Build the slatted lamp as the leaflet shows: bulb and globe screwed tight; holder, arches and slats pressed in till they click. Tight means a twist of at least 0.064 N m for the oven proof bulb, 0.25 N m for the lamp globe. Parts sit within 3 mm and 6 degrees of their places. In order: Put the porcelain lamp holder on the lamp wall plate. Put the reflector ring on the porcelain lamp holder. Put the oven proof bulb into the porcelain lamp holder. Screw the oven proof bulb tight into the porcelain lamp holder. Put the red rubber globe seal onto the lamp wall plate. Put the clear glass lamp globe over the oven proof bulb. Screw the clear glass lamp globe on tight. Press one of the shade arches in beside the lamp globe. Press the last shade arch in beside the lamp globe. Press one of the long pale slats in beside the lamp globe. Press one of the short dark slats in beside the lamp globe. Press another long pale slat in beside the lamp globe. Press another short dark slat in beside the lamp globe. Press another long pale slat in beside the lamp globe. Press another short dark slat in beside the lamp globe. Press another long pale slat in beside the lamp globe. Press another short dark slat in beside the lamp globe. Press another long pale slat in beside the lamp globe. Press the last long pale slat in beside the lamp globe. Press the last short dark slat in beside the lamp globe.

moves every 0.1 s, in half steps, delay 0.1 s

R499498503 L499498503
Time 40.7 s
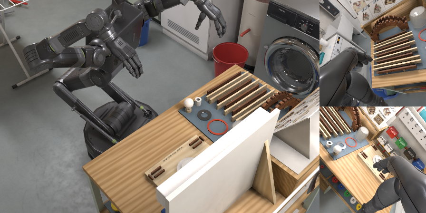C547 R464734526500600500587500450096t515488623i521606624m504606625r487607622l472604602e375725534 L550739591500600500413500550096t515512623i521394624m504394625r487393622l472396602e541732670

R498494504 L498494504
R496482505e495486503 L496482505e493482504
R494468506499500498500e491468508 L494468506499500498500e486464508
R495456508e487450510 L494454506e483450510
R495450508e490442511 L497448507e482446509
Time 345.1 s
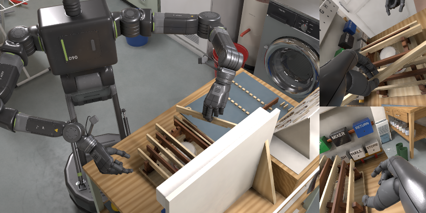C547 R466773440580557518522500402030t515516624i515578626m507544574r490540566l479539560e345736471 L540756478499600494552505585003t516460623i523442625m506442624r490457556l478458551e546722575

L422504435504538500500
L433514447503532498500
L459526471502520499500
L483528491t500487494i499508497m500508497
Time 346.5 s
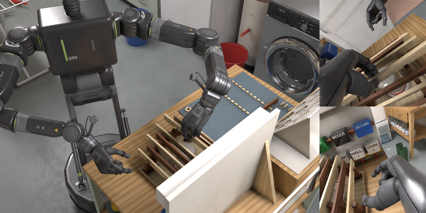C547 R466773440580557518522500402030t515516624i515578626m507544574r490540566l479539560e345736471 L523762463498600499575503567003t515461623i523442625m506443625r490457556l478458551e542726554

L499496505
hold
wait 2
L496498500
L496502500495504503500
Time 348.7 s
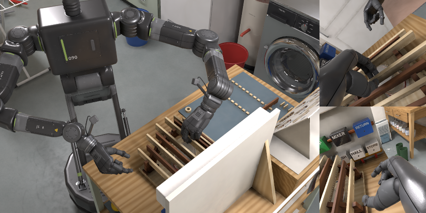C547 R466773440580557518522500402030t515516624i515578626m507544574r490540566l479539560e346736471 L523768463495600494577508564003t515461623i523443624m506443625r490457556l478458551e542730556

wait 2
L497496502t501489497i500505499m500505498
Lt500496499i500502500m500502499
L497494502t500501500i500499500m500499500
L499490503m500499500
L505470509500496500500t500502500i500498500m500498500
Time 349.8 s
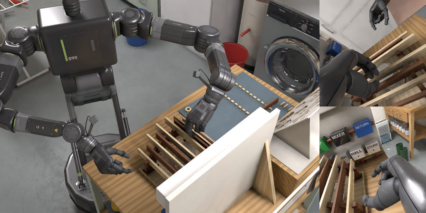C547 R466773440580557518522500402030t515516624i515578626m507544574r490540566l479539560e345736471 L528762468496600494570507571009t515464623i523440625m506440625r490457556l478458551e543727560

L578518561501460502500t500504501i500498500m500498500r500501503l500501504
L579520558500460500500r500502506l501502504
L575520555500460500500l501502503
L573520559502460499500r500500502l501501503
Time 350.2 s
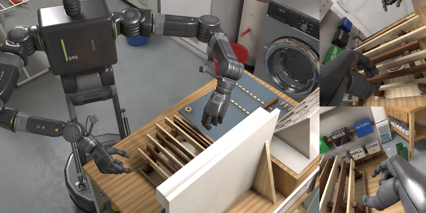C547 R466773440580557518522500402030t515516624i515578626m507544574r490540566l479539560e345736471 L544766480497600493548507587015t515468624i523438625m506438625r490459563l478461556e546726577

L572518562503460501500r500500502
L571522565502460499500t500501500
L568526564502460499500l500500501
L570526563502460499500r500501501
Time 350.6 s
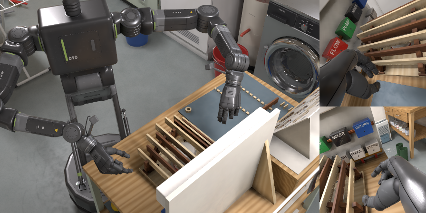C547 R466773440580557518522500402030t515516624i515578626m507544574r490540566l479539560e345736471 L559771491498600494523506597015t515468624i523438625m506438625r490459565l479461558e546722590

L571522560500460500500
L575520560500460500500l500499501
L576520557502460499500
L574522558502460499500
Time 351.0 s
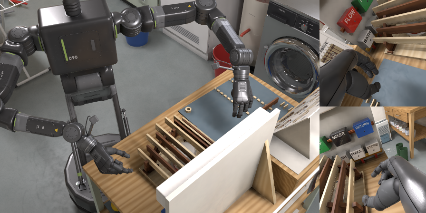C547 R466773440580557518522500402030t515516624i515578626m507544574r490540566l479539560e345736471 L574776503499600494495506600016t515469624i523438625m506438625r490460566l478461560e544718600

L574522561502460499500
L575522563502460499500
L575522560502460499500
L576520562502460499500
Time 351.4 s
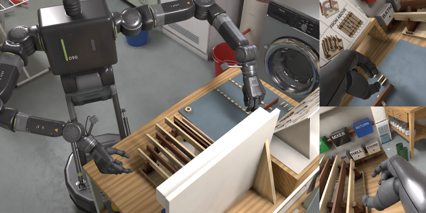C547 R466773440580557518522500402030t515516624i515578626m507544574r490540566l479539560e345736471 L589781515501600496469505595016t515469624i523438625m506438625r490460566l478461560e542715605

L576520564502460499500e499502510
L575530563502462499500
L568542552500466500500
L546556538502476499500
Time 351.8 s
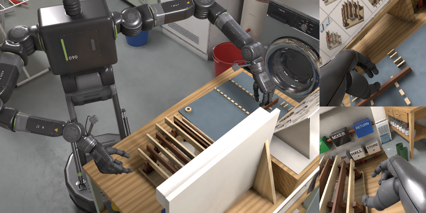C547 R466773440580557518522500402030t515516624i515578626m507544574r490540566l479539560e345736471 L604786527502600497445504583016t515469624i523438625m506438625r490460566l478461560e542715606

L523554519502486499500
L504536507
L499514503
hold
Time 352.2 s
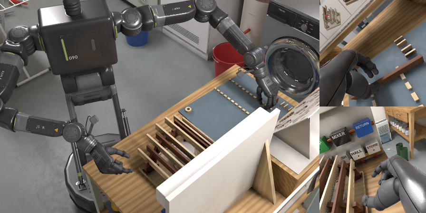C547 R466773440580557518522500402030t515516624i515578626m507544574r490540566l479539560e345736471 L609796531502600498438503578016t515469624i523438625m506438625r490460566l478461560e543717603

hold
hold
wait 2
L495496496
hold
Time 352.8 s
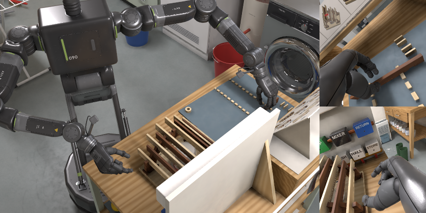C547 R466773440580557518522500402030t515516624i515578626m507544574r490540566l479539560e345736471 L609796531502600498438503578016t515469624i523438625m506438625r490460566l478461560e543717603

hold
hold
L496508500t500498500i500501500m500501500
L493518500t501496500l501500499
L491524501t500499500l501500500
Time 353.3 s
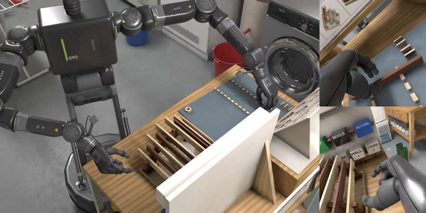C547 R466773440580557518522500402030t515516624i515578626m507544574r490540566l479539560e345736471 L609796531502600497438503578015t515468624i523438625m506438625r490460566l478461560e543717603

L493520500t500495499i500502500m500503500r500500499l500500499
L496512500t500501500i500501500m500500501r500499500l500501500
Lr500500501
Li500499500m500499500r500500501
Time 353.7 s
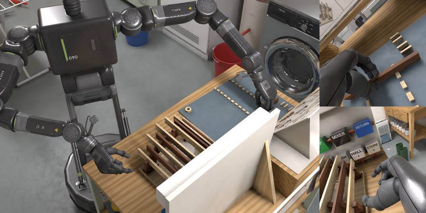C547 R466773440580557518522500402030t515516624i515578626m507544574r490540566l479539560e345736471 L608801530502600498438503578010t515465624i523440625m506440625r490460566l478461559e544719601

hold
Ll500499500
Lt500496500i500504500m500505500
hold
Lt500496500i500504500m500505500
Lt500498500i500504500m500501499
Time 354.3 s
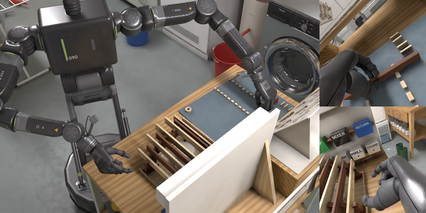C547 R466773440580557518522500402030t515516624i515578626m507544574r490540566l479539560e345736471 L608801530502600498438503578007t515465624i524442625m507443626r490460566l478461560e544719601

Lt500501500i500504500
L496496500t500497499i500501500m500503499
L495496499t501489496i499503498m499506498r500500498l501500498
L495494499498500501500t502482494i498506497m499508497r500500497
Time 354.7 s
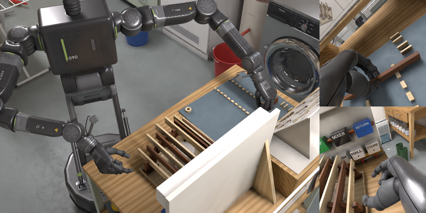C547 R466773440580557518522500402030t515516624i515578626m507544574r490540566l479539560e345736471 L608801530502600498438503578006t515465624i524444626m507444625r490460566l478461560e544719601

L496476498t502481493i498508497m499509496r500500497l501500497
L497448499r500500497
L485424490500506500500t502483494i499508497r500500497l501500498
L460418472500518500500r500500497l500500498
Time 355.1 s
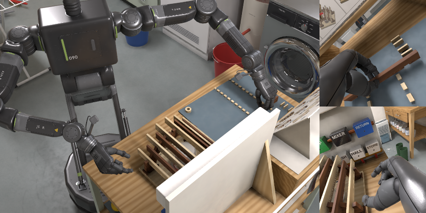C547 R466773440580557518522500402030t515516624i515578626m507544574r490540566l479539560e345736471 L608797530502600497438503578003t515462624i523444625m506445625r490460563l479461557e543717603

L437426454500530500500r500500497l500500498
L425440440500538500500
L421450438500540500500t502484494m500510495r500499497l500499498
L415452439500542500500
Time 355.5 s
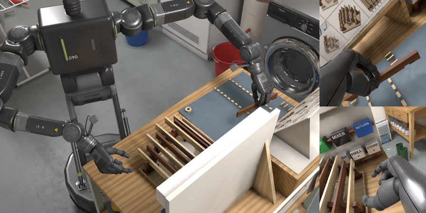C547 R466773440580557518522500402030t515516624i515578626m507544574r490540566l479539560e345736471 L598783522501600497452504588003t515462624i524444625m506445625r490460560l479461554e542714606

L413452440500542500500
L414452437500542500500r500499498l500499498
L415452436500542500500
L414452437500542500500
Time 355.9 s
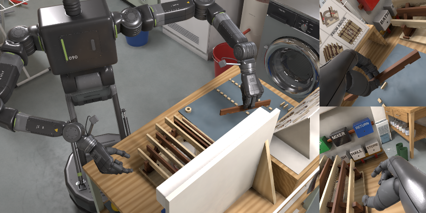C547 R466773440580557518522500402030t515516624i515578626m507544574r490540566l479539560e345736471 L582774510501600497478503598003t516462624i524444625m507445625r490459557l478459552e543715604

L412454438501542502500r499498499
L410454435501542502500
L408458432500542500500
L411466429498542501500
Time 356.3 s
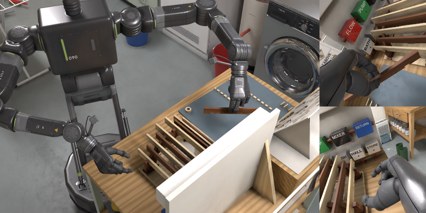C547 R466773440580557518522500402030t515516624i515578626m507544574r490540566l479539560e345736471 L565765497500600497507503600003t516462624i524444625m508445625r490457556l478459551e545719596

L411472429498542501500
L411474429500542500500e504518414
L412478431500542500500e500514414
L412482431500542500500e495512410
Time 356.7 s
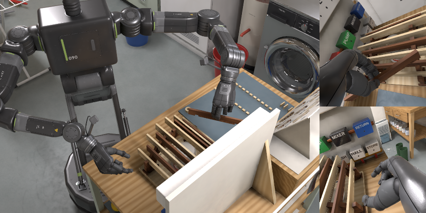C547 R466773440580557518522500402030t515516624i515578626m507544574r490540566l479539560e345736471 L548760483499600497535503594003t516462624i524444625m508445625r490457556l478459551e546723582

L412488431500540500500
L411488429500540500500
L416494434500540500500
L420500440500538500500
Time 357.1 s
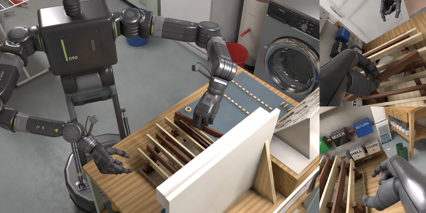C547 R466773440580557518522500402030t515516624i515578626m507544574r490540566l479539560e345736471 L531757469498600498560503580003t516462624i524444625m508445625r490457556l478459551e544726563

L437510456498530501500
L462518476
L487522494
L497516502
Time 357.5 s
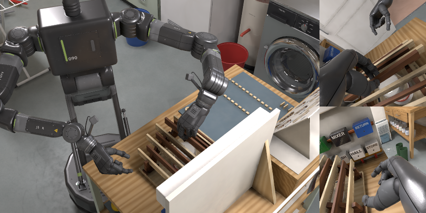C547 R466773440580557518522500402030t515516624i515578626m507544574r490540566l479539560e345736471 L519759460497600498575503567003t516462624i524444625m508445625r490457556l478459551e540728550

L498508501
L498502501
hold
hold
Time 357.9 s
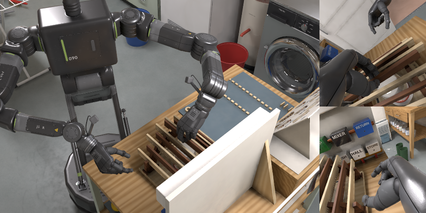C547 R466773440580557518522500402030t515516624i515578626m507544574r490540566l479539560e345736471 L519762460497600498574504567003t516462624i524444625m508445625r490457556l478459551e540730550

Lt501484494m498511494
hold
hold
hold
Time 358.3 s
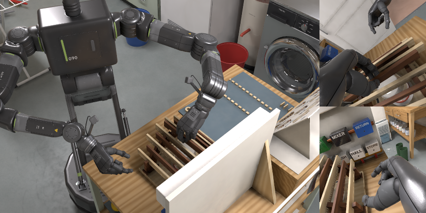C547 R466773440580557518522500402030t515516624i515578626m507544574r490540566l479539560e345736471 L519762460497600498574504567003t516463624i524444625m507445625r490457556l478459551e540730550

L498498504
hold
L498496504
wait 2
L497498502501502497500
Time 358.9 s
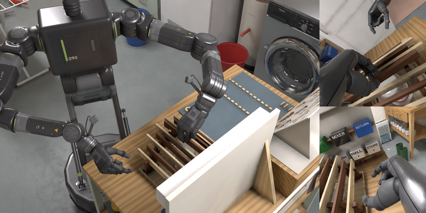C547 R466773440580557518522500402030t515516624i515578626m507544574r490540566l479539560e345736471 L519762460497600498574504567003t516463624i524444625m507445625r490457556l478459551e540730551

L496500498501506497500
L495504496499508498500
L495506496499506498500
L496508498
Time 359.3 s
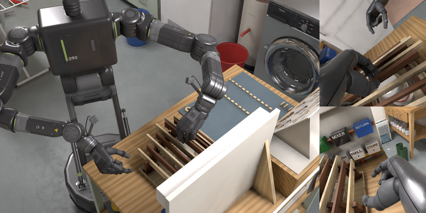C547 R466773440580557518522500402030t515516624i515578626m507544574r490540566l479539560e345736471 L519763459498600498577503564003t516463624i524444625m507445625r490457556l478459551e539730549

L497508499
L498508501
L498508501
L498508501
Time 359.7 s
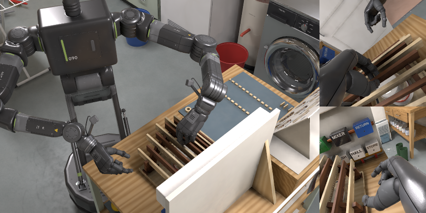C547 R466773440580557518522500402030t515516624i515578626m507544574r490540566l479539560e345736471 L518765459498600498577503564003t516463624i524444625m507445625r490457556l478459551e539731549

L498508501
L497508502
L497508502
L497512502
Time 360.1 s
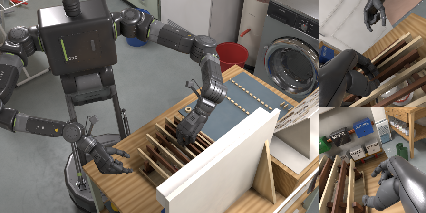C547 R466773440580557518522500402030t515516624i515578626m507544574r490540566l479539560e345736471 L519766459498600497577503564003t516463624i524445625m507446625r490457556l478459551e539731549

hold
L498498501
hold
hold
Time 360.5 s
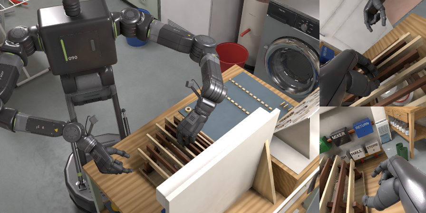C547 R466773440580557518522500402030t515516624i515578626m507544574r490540566l479539560e346736471 L519766459498600497577503564003t516463624i524445625m507446624r490457556l478459551e539731549

hold
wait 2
L497496502t500489496i499504498m499506497
Lt500497499i500501499m500501499
L497494502t500501500i500499500m500499500
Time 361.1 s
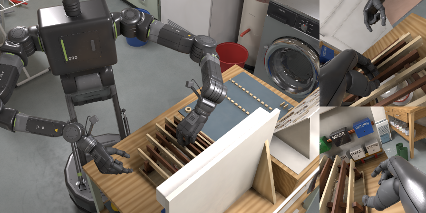C547 R466773440580557518522500402030t515516624i515578626m507544574r490540566l479539560e345736471 L519766459498600498577503564003t515463624i524445625m507446624r490457556l478459551e539731549

L496492500t500501500i500499500m500498500
L497484502t500501500i500498500m500498500
L498476504502498499500t500502500i500497500m500498500
L498468504503496498500t500502500m500498500
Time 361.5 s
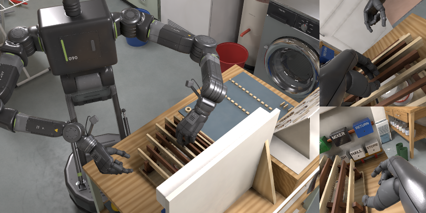C547 R466773440580557518522500402030t515516624i515578626m507544574r490540566l479539560e345736471 L518765459499600498577502564007t515466624i524443625m507443625r490457556l478459551e539731549

L498468504505492497500i500498500m500497500r500501502l500501502
L497478502i500498500m500497500r500502506l501502505
Lr500501504l500501504
Lr500503504
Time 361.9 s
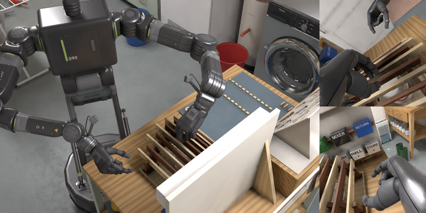C547 R466773440580557518522500402030t515516624i515578626m507544574r490540566l479539560e345736471 L519760459500600500575500567012t515467624i524440625m507440625r490458558l478460553e539729548

Lr500502504l500500502
hold
L498498501t500495500i500503500m500504500r500499504l501501504
L498502501
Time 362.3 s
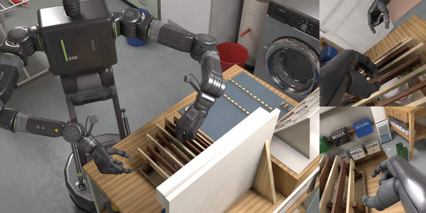C547 R466773440580557518522500402030t515516624i515578626m507544574r490540566l479539560e345736471 L519760459500600500575500567013t515467624i524439625m507439625r490461564l478460557e539729548

L498506501i500503500m500504500
L498508501t500496500i500504500m500504500
L497510502t500496500m500504500
L497510502t500496500i500504500m500504500
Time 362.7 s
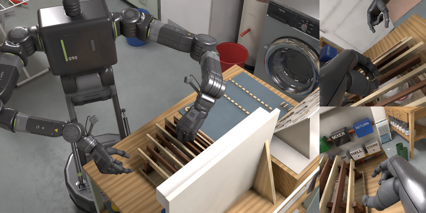C547 R466773440580557518522500402030t515516624i515578626m507544574r490540566l479539560e345736471 L519762459500600500575500567004t515462624i524443625m507444625r490460566l479461560e539729548

L495510503t500496500i500504500m500504500
L497508502i500504500
L497510502t500497499i499500500m499500500
L498514501t500492497i499502499m499502499r500500497l500500498
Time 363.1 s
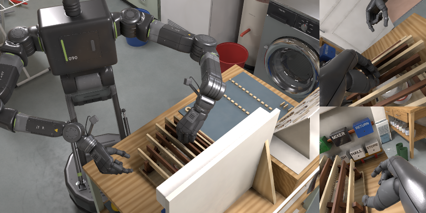C547 R466773440580557518522500402030t515516624i515578626m507544574r490540566l479539560e345736471 L518764459500600500575500567000t516459625i524448625m507449624r490460566l479461560e539730549

L498514501t500491497l501500497
L498496501m500502500r500500497
L499496503r500500497l501499497
Lr500500497
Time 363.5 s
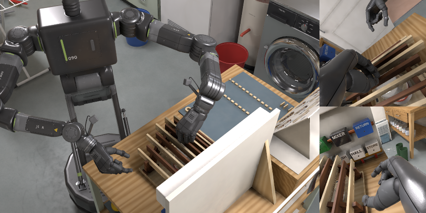C547 R466773440580557518522500402030t515516624i515578626m507544574r490540566l479539560e346736471 L518764459500600500575500567000t515457624i524448625m506449624r490460563l479461557e539730549

Lr500500497l500500498
Lr500500497l500500498
Lr500499498l500499498
Lt500495498m500502499l500499499
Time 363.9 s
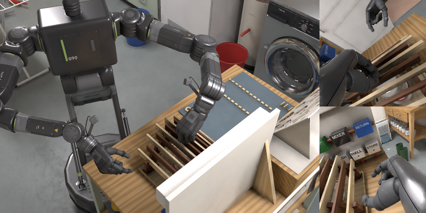C547 R466773440580557518522500402030t515516624i515578626m507544574r490540566l479539560e345736471 L518764459500600500575500567000t515456624i524447625m506449625r490460560l479460554e539730549

L499496503t500500499i500498500m500498500r500500502l501500502
L499494503t500508500i500494500m500492500r500500504l500501504
Lt500511501i500492501m500490501l500501503
L497482502r500500502
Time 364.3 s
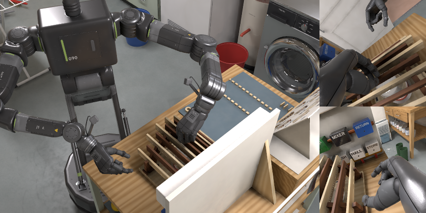C547 R466773440580557518522500402030t515516624i515578626m507544574r490540566l479539560e345736471 L519764459500600500575500567001t515460624i524444625m506444624r490460562l479460556e539730549

L499454505t500505500i500497500r500500502l500500502
L500430523r500500502
L503428559r500500502
L506438592r500500502l500500502
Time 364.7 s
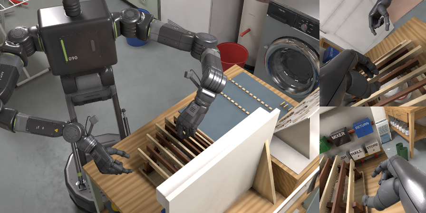C547 R466773440580557518522500402030t515516624i515578626m507544574r490540566l479539560e345736471 L519755462500600500575500567014t515467624i524439625m506439625r490460564l478461558e540728549

L509454616
L509466616
L506476599l501500500
L502480569
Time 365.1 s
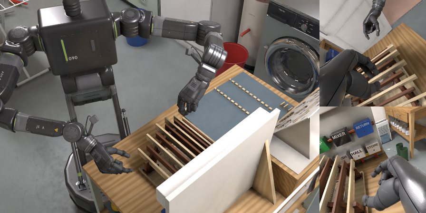C547 R466773440580557518522500402030t515516624i515578626m507544574r490540566l479539560e345736471 L521746483500600500574500567014t515467624i524439625m506439625r490460566l478461560e545725567

L497490534
hold
hold
L498498501
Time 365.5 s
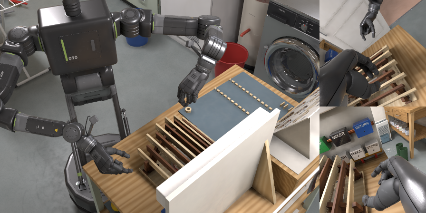C547 R466773440580557518522500402030t515516624i515578626m507544574r490540566l479539560e345736471 L521745489500600500575500567014t515467624i524439625m506439625r490460566l479461559e546723575

hold
hold
hold
hold
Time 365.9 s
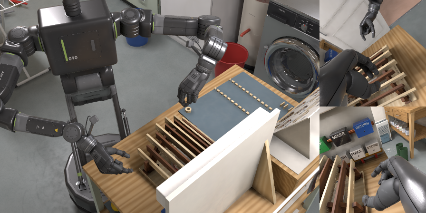C547 R466773440580557518522500402030t515516624i515578626m507544574r490540566l479539560e345736471 L521745489500600500575500567014t515467624i524439625m506439625r490460566l479461559e546723575

hold
hold
hold
hold
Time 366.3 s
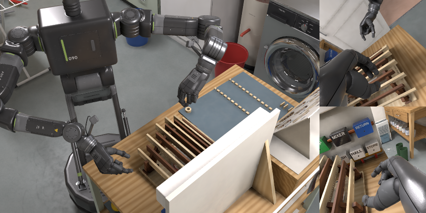C547 R466773440580557518522500402030t515516624i515578626m507544574r490540566l479539560e345736471 L521745489500600500575500567014t515467624i524439625m506439625r490460566l479461559e546723575

hold
hold
hold
hold
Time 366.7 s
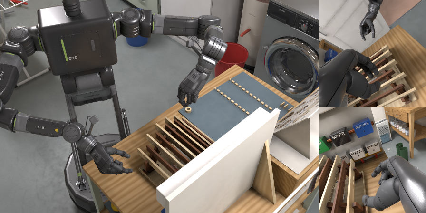C547 R466773440580557518522500402030t515516624i515578626m507544574r490540566l479539560e345736471 L521745489500600500575500567014t515467624i524439625m506439625r490460566l479461559e546723575

done
